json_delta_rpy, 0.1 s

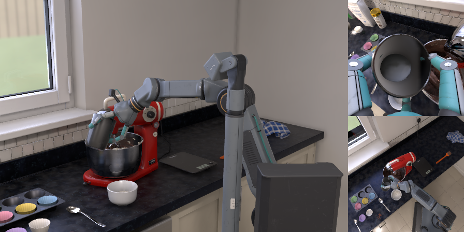R 350 579 256, 16 75 -64, 68 -55 -48, 83, tips 0 -63 146, 36 22 146, -37 23 146. Camera -1340 380 773, 96 -3 -26, -3 -100 1

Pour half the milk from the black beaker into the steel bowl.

{"arm": {"position": {"x": 2.5, "y": -1.4, "z": -3.4}, "rotation": {"roll": 2.0, "pitch": 3.3, "yaw": 0.0}, "grip": 0.48}}
